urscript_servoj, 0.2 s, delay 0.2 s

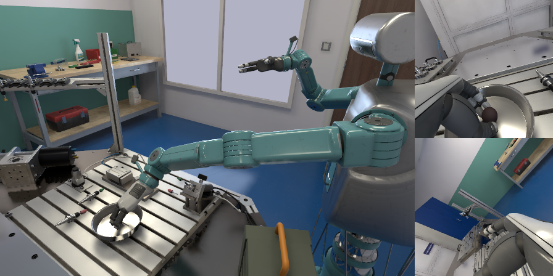R joints 67 38 -29 126 -122 60 -50, 504 -59 1269, 15 99 5, 94 -13 -32, 96, tips 15 -12 123, 21 106 124, 4 106 125. L joints 90 26 -124 32 -115 68 -40, 658 521 863, 37 24 -90, 30 -95 -12, 22, tips 15 -28 124, 21 -66 125, 4 -62 124. Torso joints 287. Camera 121 870 1432, 48 -76 -44, -84 -54 2
servoj([1.1700, 0.6712, -0.5127, 2.1980, -2.1231, 1.0519, -0.8775]) # right
rq_move(0) # right
set_thumb([0.015, -0.012, 0.123]) # right
set_index([0.021, 0.106, 0.124]) # right
set_middle([0.004, 0.106, 0.125]) # right
servoj([1.5627, 0.4594, -2.1676, 0.5600, -2.0106, 1.1883, -0.7046]) # left
rq_move(197) # left
set_thumb([0.015, -0.028, 0.124]) # left
set_index([0.021, -0.066, 0.125]) # left
set_middle([0.004, -0.062, 0.124]) # left
set_torso([0.287])

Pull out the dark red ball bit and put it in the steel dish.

rq_move(181) # left
set_thumb([0.015, -0.025, 0.124]) # left
set_index([0.021, -0.070, 0.126]) # left
set_middle([0.004, -0.065, 0.124]) # left
